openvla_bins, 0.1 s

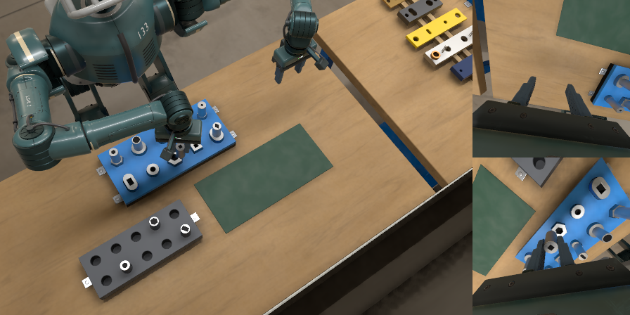R -147 -26 1230, -7 41 91, -100 -6 -5, 24. L 148 -238 1321, -7 41 91, -83 48 -28, 60. Base. Camera 1253, 6 -41 -91

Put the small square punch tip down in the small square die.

136 118 134 127 130 132 0 128 128 128 128 128 128 138 128 128 128
